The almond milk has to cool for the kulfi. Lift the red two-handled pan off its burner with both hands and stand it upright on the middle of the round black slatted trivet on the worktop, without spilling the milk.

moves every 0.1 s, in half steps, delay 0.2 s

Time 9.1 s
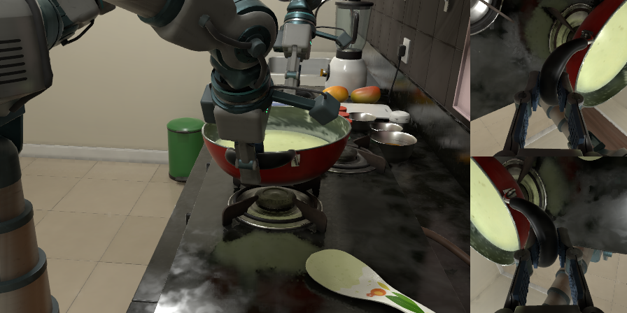C521 R508560398512586549480550416021e439486326 L529557481488587452480450415021e469492549

B500507500
B500513500
L496492508 B499520499
B499527499
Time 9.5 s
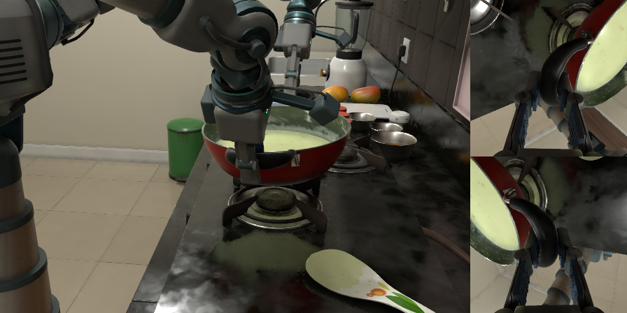C521 R508560399512586549480551416021e439486329 L530556482488587452480451415021e469492552

B499534499
B499540499
B498545499
R498486506 B498549499
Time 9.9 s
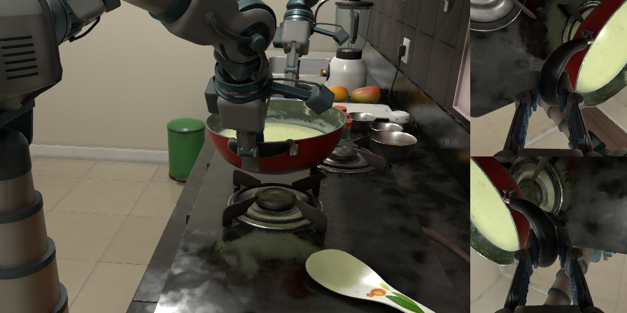C521 R509560414512586549479551416021e440485344 L531556496488587452480451415021e470492567

B498554499
B498558499
B498562499
B498566499
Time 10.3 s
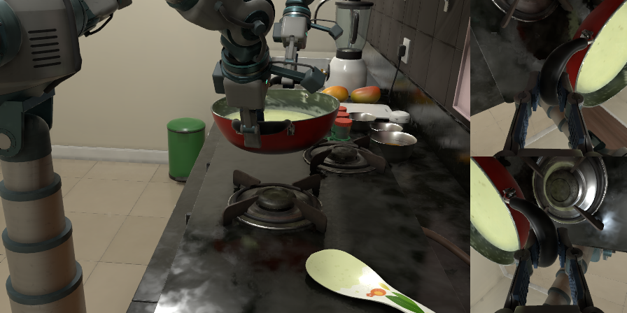C521 R510559440512587548479550416021e441485367 L532557523488587452480450416021e472492589

B498568498
B498570498
B497572499
B497574499
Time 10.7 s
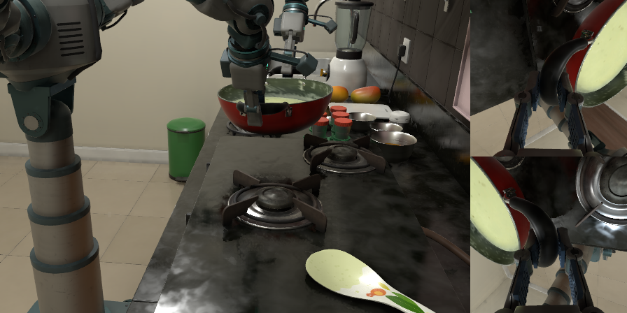C521 R512559466513587548479550416021e443485396 L535557548488587452479450416021e474492618

B498572498
B498572498
B497571499
B497569499
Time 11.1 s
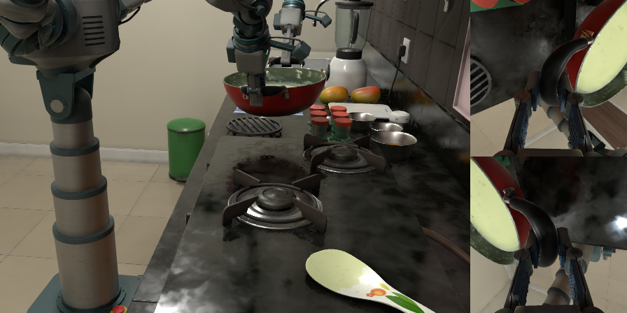C521 R514559497513587548478550416021e444485427 L537557579487587452479450416021e477492649

B498566499
B498563499
B498560499
B498555498
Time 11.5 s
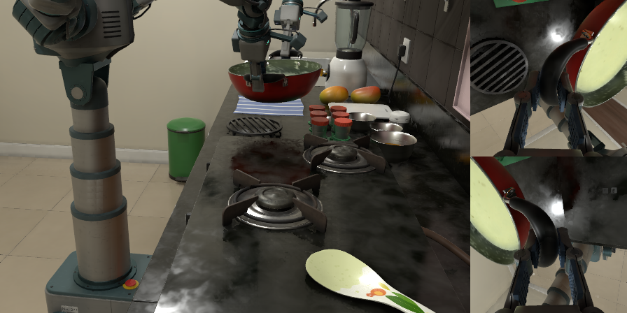C521 R516559526513587548478550416021e446485456 L539557608487587452479450416021e480492678

B499550498
B499545499
B499539500
B498533500
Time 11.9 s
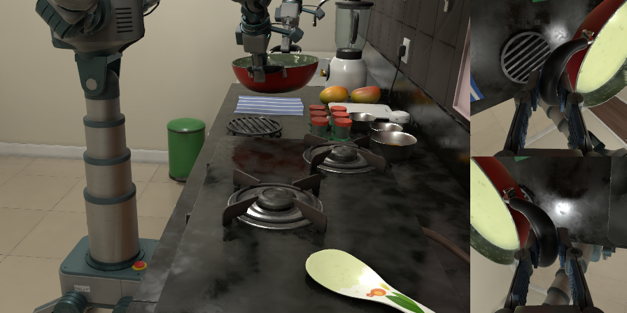C521 R518559549513587548478550416021e447486477 L542557630487587452478450416021e482492699

B499527499
B499521499
B500514500
B500507500
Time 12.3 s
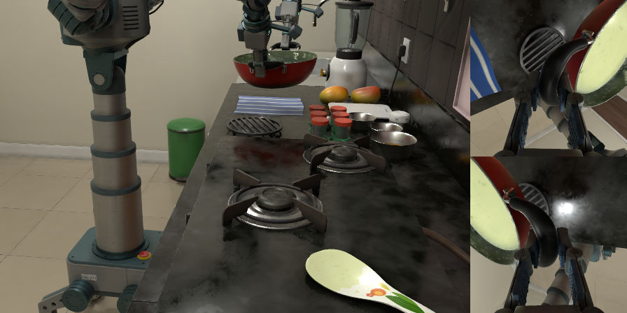C521 R519559560513587548477550416021e448486489 L543557642487587452478450416021e484492711

hold
hold
hold
hold
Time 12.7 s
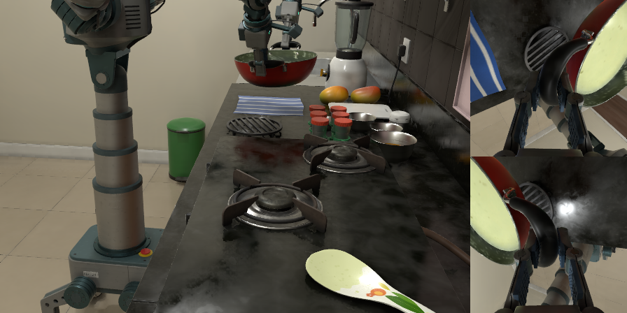C521 R519559561513587548477550416021e448486491 L543557643487587452478450416021e484492713

hold
hold
hold
hold
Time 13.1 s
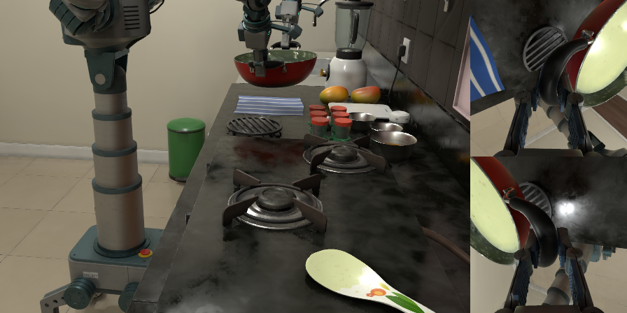C521 R519559561513587548477550416021e448486491 L543557643487587452478450416021e484492713

hold
R494492500500500500500 L496490502500500500500
R492492502 L494490504
R490492505 L490492505
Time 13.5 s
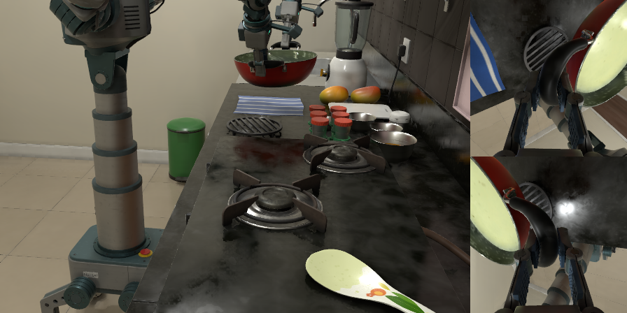C521 R519559561513587548477550416021e448486491 L543557643487587452479450416021e484492713

R479490513500500502500 L479492515
R466492524 L466494526500502502500
R452500539502500504500 L450500539502502504500
R443512547502500506500e512502507 L441514546502502506500
